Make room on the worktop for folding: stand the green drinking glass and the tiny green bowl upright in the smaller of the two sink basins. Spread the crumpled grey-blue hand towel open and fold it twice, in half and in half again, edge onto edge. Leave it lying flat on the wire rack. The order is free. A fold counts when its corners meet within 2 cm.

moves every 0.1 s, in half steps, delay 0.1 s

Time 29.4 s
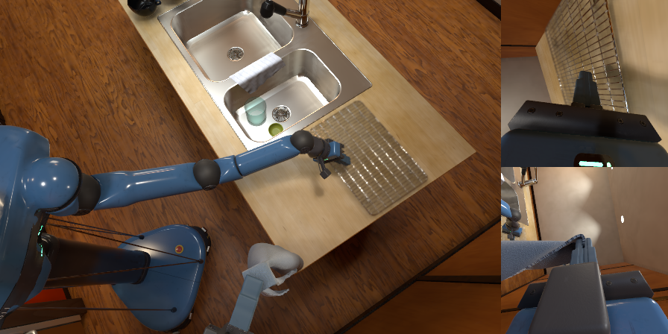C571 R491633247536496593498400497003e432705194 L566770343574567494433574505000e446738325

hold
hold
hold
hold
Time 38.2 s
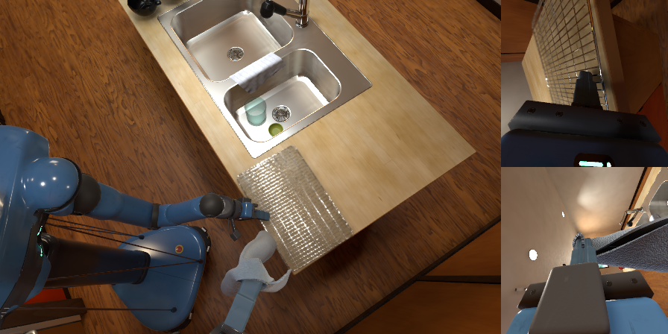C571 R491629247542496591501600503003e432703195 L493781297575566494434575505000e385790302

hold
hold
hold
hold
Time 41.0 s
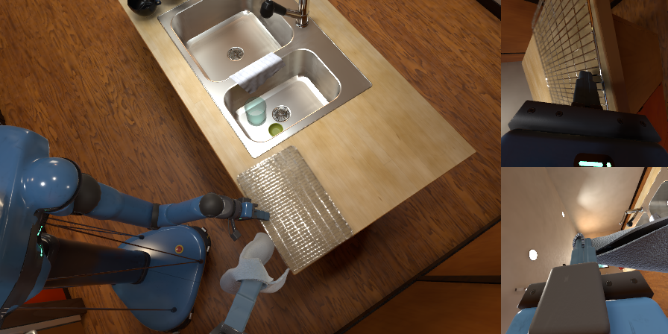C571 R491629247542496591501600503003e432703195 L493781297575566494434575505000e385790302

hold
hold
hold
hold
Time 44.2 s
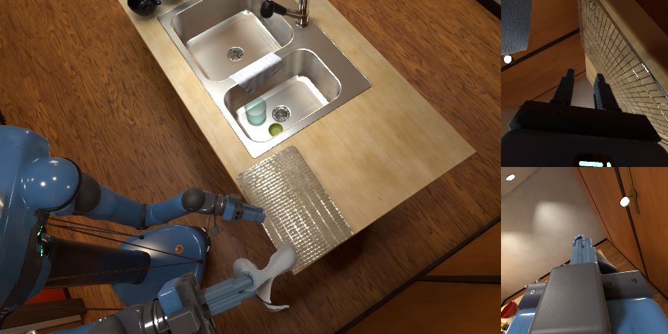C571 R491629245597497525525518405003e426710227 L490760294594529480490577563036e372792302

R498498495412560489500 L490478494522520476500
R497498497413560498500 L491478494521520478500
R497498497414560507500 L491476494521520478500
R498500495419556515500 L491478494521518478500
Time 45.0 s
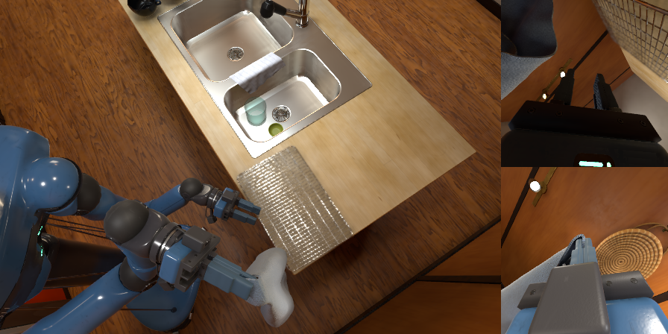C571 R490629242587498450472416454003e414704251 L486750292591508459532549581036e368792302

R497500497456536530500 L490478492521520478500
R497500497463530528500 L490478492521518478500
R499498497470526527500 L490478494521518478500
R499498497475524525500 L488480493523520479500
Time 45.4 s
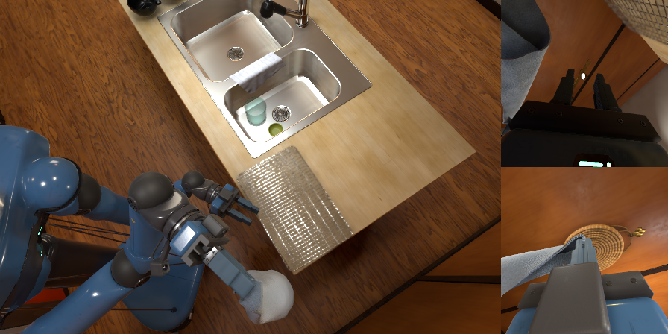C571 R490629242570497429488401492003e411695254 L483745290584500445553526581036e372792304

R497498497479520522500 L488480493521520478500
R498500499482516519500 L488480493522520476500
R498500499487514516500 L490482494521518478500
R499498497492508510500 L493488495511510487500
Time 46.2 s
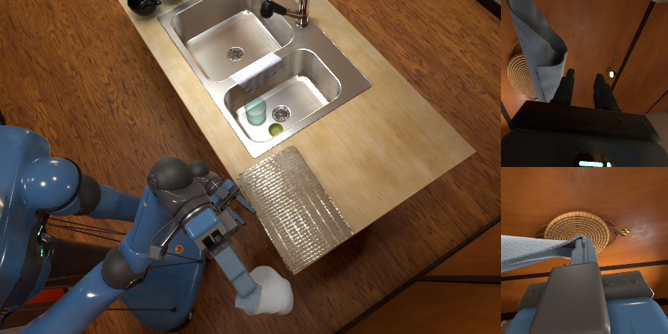C571 R489629241559496420505400508003e411688254 L480740289573497432568500573036e378791306

hold
hold
L498498499
hold
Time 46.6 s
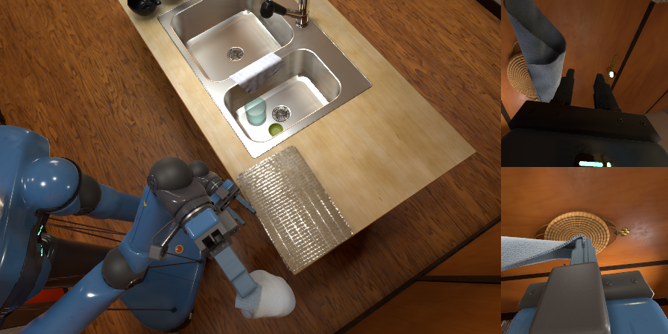C571 R489629241559496420505400508003e411688254 L480740289573497432568500573036e378791306

hold
hold
hold
hold
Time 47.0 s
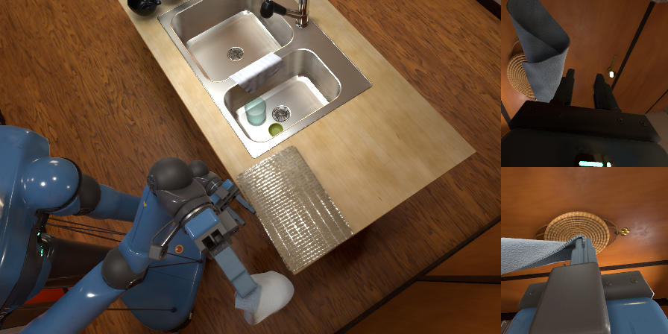C571 R489629241559496420504400508003e411688254 L480740289573497432568500573036e378791306

hold
hold
hold
hold
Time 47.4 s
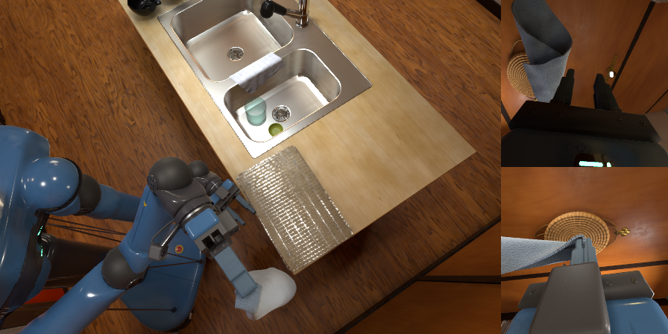C571 R489629241559496420504400508003e411688254 L480740289573497432568500573036e378791306

hold
hold
hold
hold
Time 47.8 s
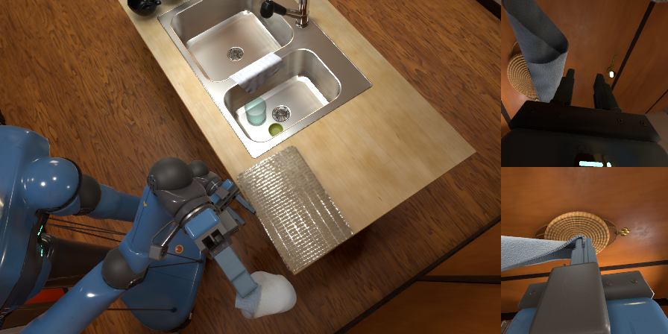C571 R489629241559496420505400508003e411688254 L480740289573497432568500573036e378791306

hold
hold
hold
hold
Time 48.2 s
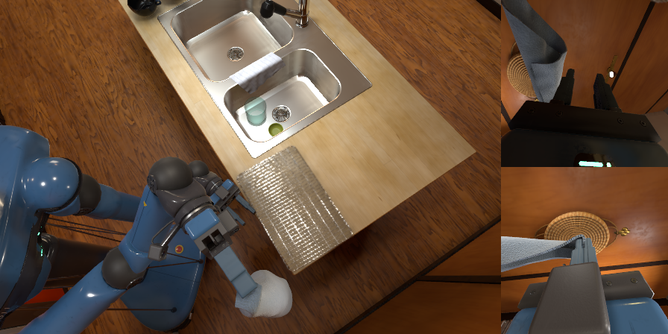C571 R489629241559496420505400508003e411688254 L480740289573497432568500573036e378791306

hold
hold
hold
hold
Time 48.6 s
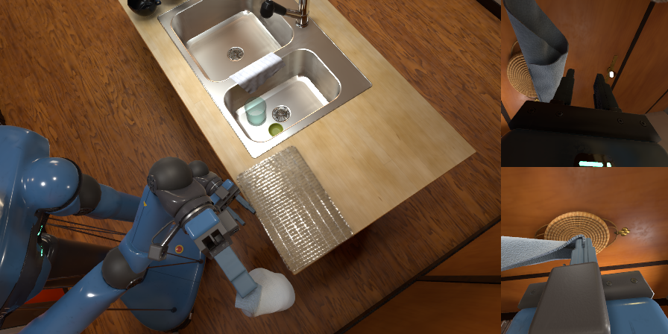C571 R489629241559496420504400508003e411688254 L480740289573497432568500573036e378791306

hold
hold
hold
hold
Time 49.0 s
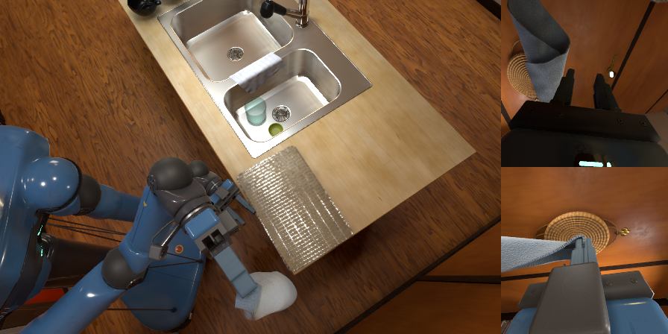C571 R489629241559496420504400508003e411688254 L480740289573497432568500573036e378791306

hold
hold
hold
hold
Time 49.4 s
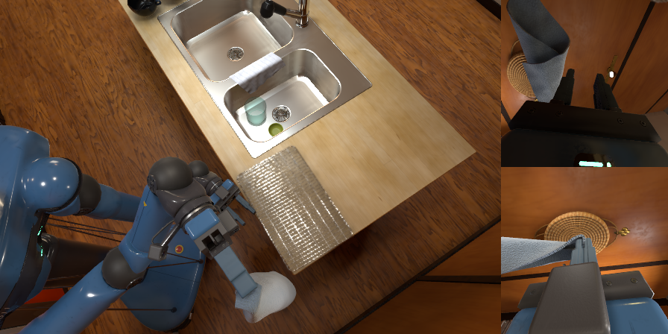C571 R489629241559496420504400508003e411688254 L480740289573497432568500573036e378791306

hold
hold
hold
hold
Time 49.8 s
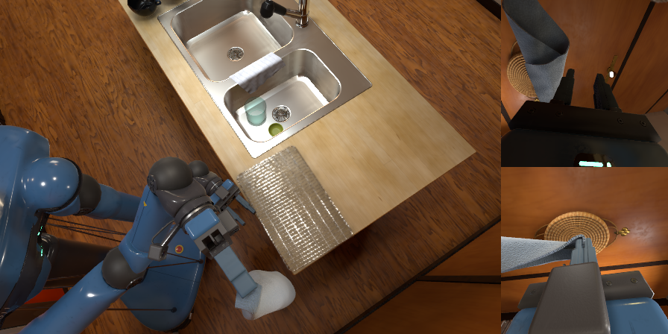C571 R489629241559496420504400508003e411688254 L480740289573497432568500573036e378791306

hold
hold
hold
hold
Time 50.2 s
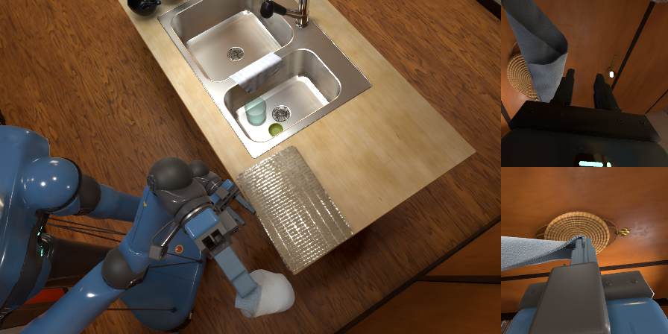C571 R489629241559496420505400508003e411688254 L480740289573497432568500573036e378791306

hold
hold
hold
hold
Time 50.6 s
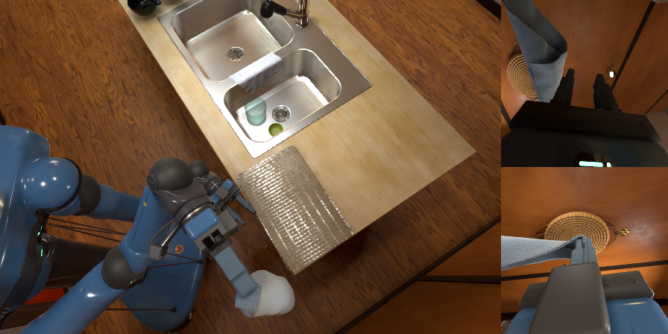C571 R489629241559496420504400508003e411688254 L480740289573497432568500573036e378791306

hold
hold
hold
hold
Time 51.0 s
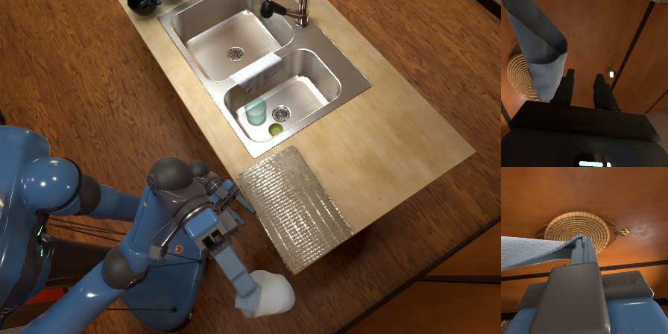C571 R489629241559496420504400508003e411688254 L480740289573497432568500573036e378791306

hold
hold
hold
hold
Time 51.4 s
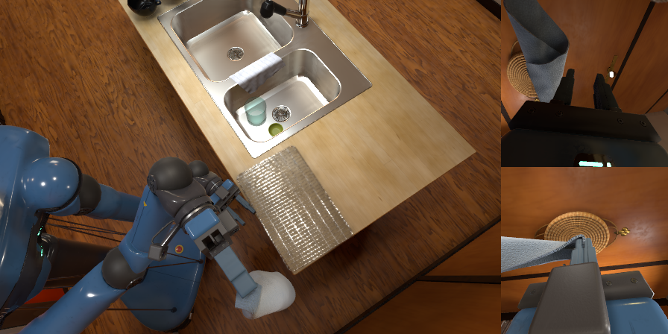C571 R489629241559496420504400508003e411688254 L480740289573497432568500573036e378791306

hold
hold
hold
hold
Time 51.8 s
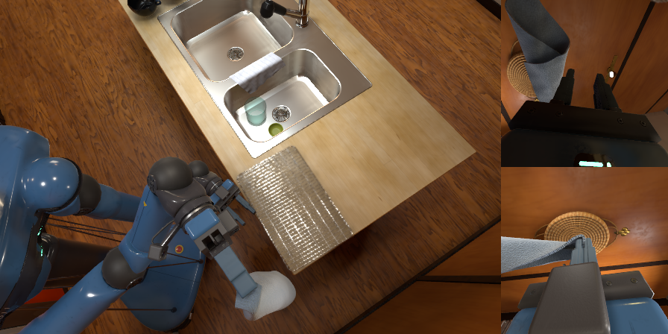C571 R489629241559496420504400508003e411688254 L480740289573497432568500573036e378791306

hold
hold
hold
hold
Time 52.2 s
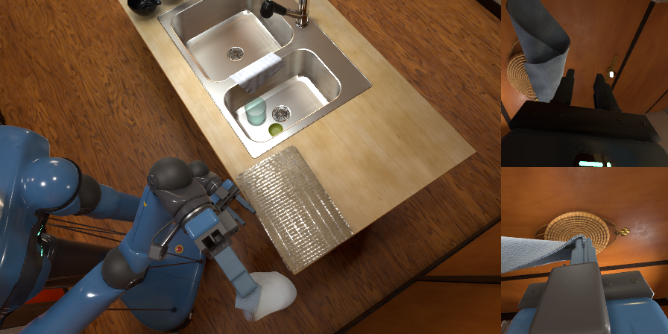C571 R489629241559496420504400508003e411688254 L480740289573497432568500573036e378791306

hold
hold
hold
hold
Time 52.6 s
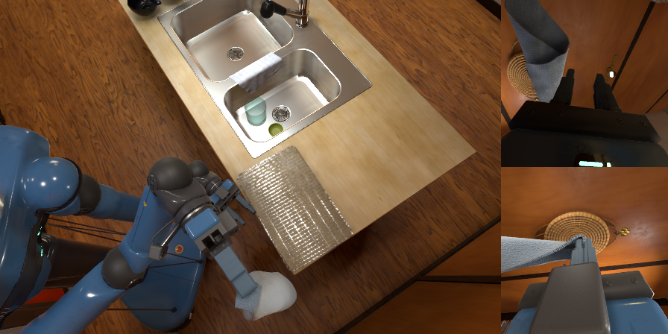C571 R489629241559496420504400508003e411688254 L480740289573497432568500573036e378791306

hold
hold
hold
hold
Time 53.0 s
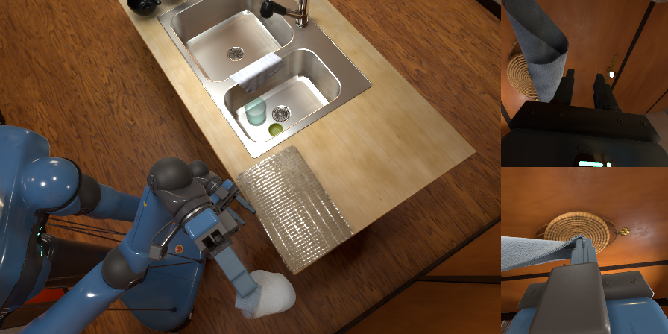C571 R489629241559496420505400508003e411688254 L480740289573497432568500573036e378791306

hold
hold
hold
hold
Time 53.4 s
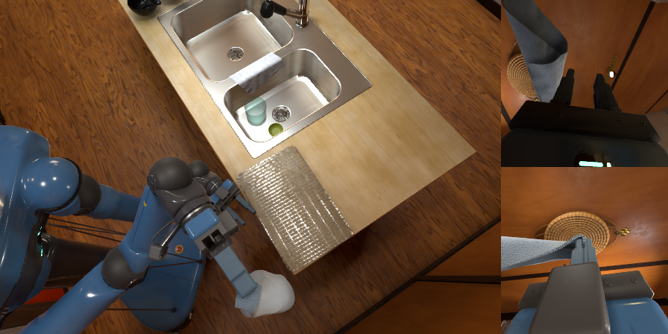C571 R489629241559496420505400508003e411688254 L480740289573497432568500573036e378791306

hold
hold
hold
L484508470500484494496
L469518443500466489500
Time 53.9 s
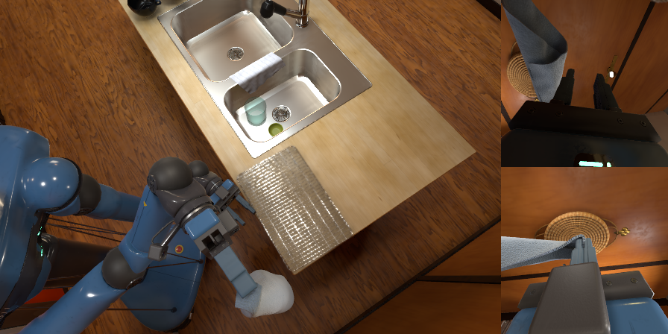C571 R490629241559496420505400508003e411688254 L480740288574496433567499575036e373792304

L459518434501462487500
L458514438503464486500
L469510453504472489500
L483504472504480491500
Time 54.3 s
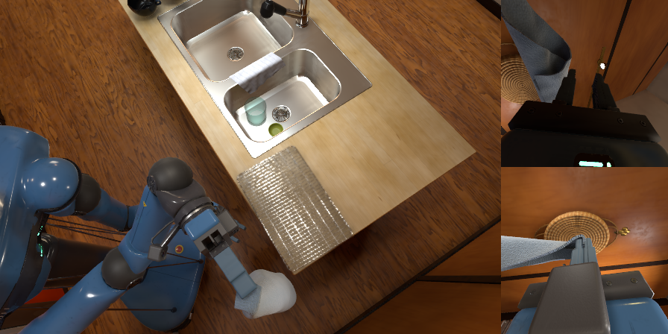C571 R489629241559496420504400508003e411688254 L472744274589489456544493590032e349791303

L491504479504484491500
L490502477504484491500
L488500476504484491500
L489498479506486491500
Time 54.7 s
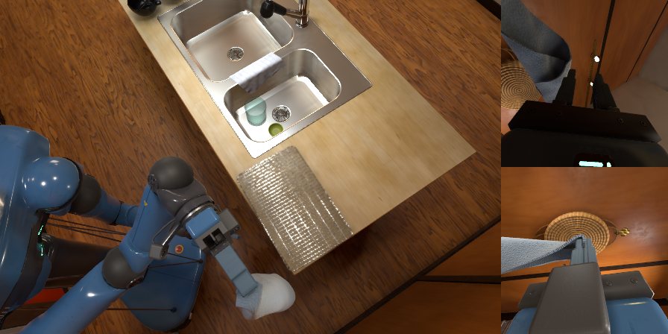C571 R490629242559496420505400508003e411688254 L469745270593484466532489594032e345790307

R498498499 L491498479506486491500
L495498481506486491500
L494496483506486491500
L493494480506484490500
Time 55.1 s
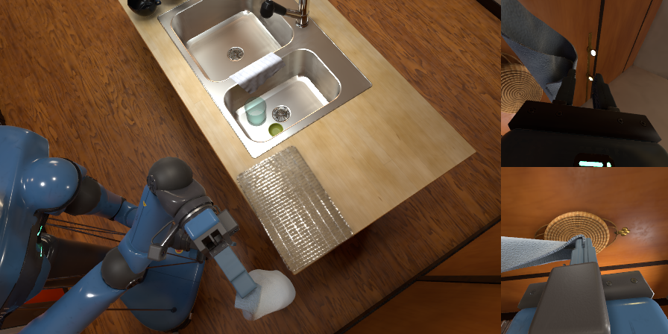C571 R489629241559496420505400508003e411688254 L467744264595479477520483596032e347790312

R498498499 L492492477509480488500
L492488476510478487500
L492486471511476483500
L492484465515472478500
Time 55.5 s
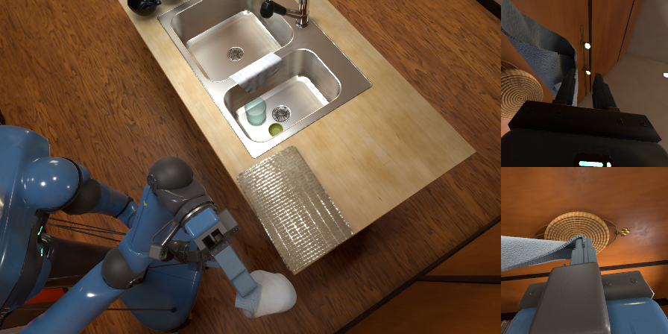C571 R489629242559496420504400508003e411688254 L466743260595472488505476597032e352790313

R500500500 L491482462518468477500
L489482461517468479500
L490482460517470479500
L490482460518468477500
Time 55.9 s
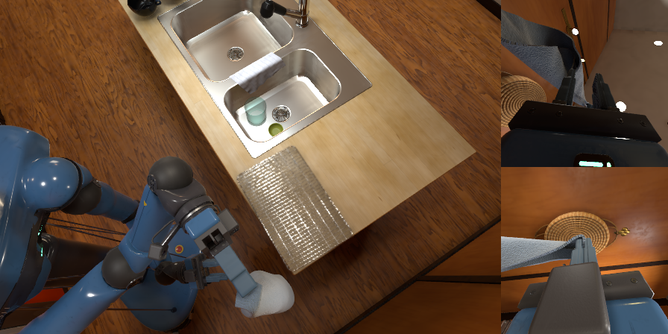C571 R489629242559496420505400508003e411688254 L463739250589455507475465590032e365792303

L492480460518468477500
L496478460517470479500
L511478468512478485500
L524478482507488492500
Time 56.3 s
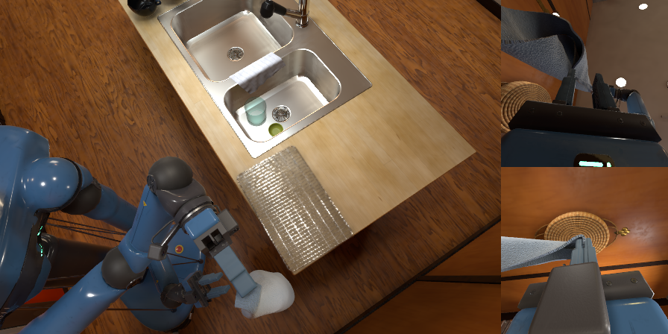C571 R489629241559496420505400508003e411688254 L462735241577439520449461577032e373791291

L533478492
L536480497501500498500
L526486499
hold
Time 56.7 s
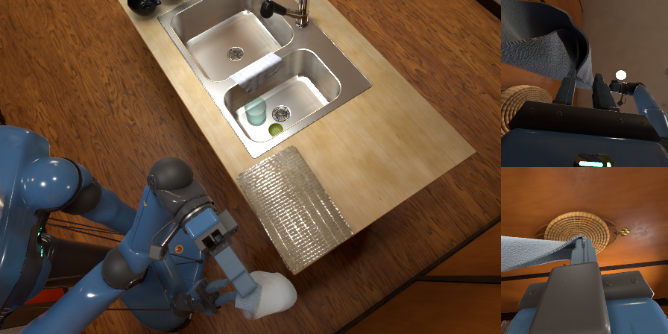C571 R489629241559496420504400508003e411688254 L469731239574437522445461574032e378790287

hold
hold
hold
hold
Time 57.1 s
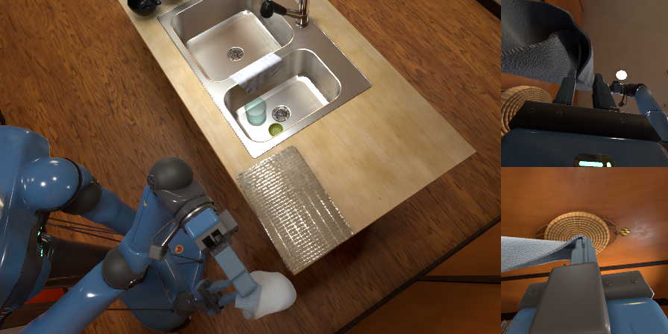C571 R489629241559496420504400508003e411688254 L470730239575437521446461574032e378790287

hold
hold
hold
hold
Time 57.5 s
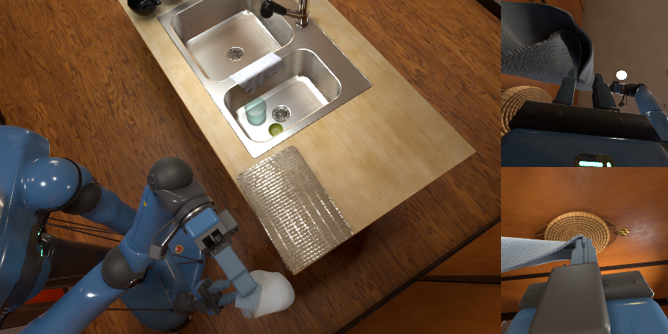C571 R489629241559496420505400508003e411688254 L470730239575437521446461574032e378790287

hold
hold
hold
hold
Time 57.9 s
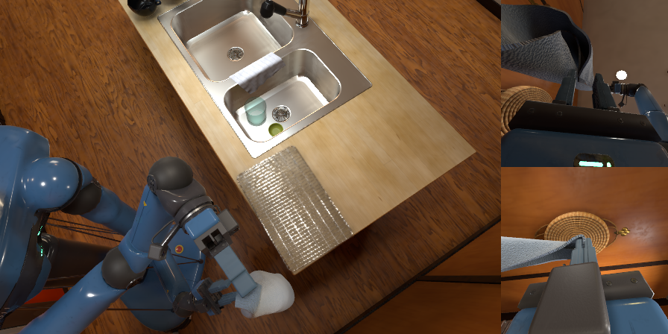C571 R489629241559496420504400508003e411688254 L470730239575437521446461574032e378790287

hold
hold
hold
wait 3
L513500511
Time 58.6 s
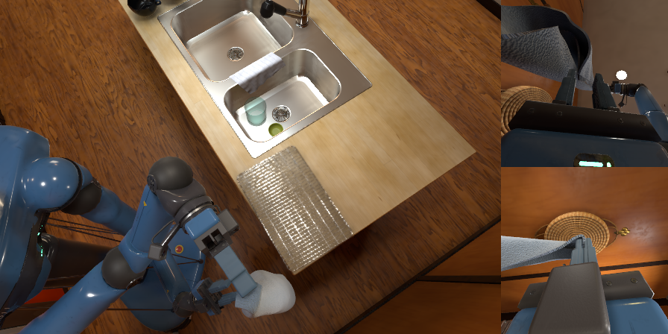C571 R489629241559496420504400508003e411688254 L470730239575437521446461574032e378790287

L525498523
L532496523
L529492520
L517484511
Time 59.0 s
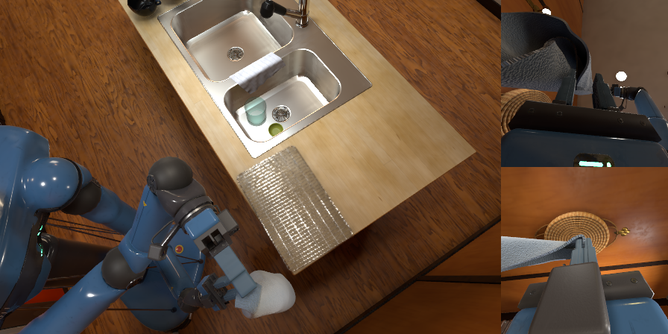C571 R489629241559496420504400508003e411688254 L475730243574437521445461574032e379790287

L507478503
L500476500
L493474502
L488476502
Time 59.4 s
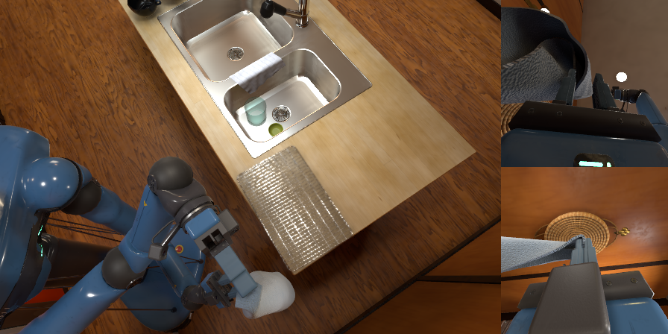C571 R489629241559496420504400508003e411688254 L477725244575437521445461574032e381789286

L486480503
L484484507
L486486508
L490490505
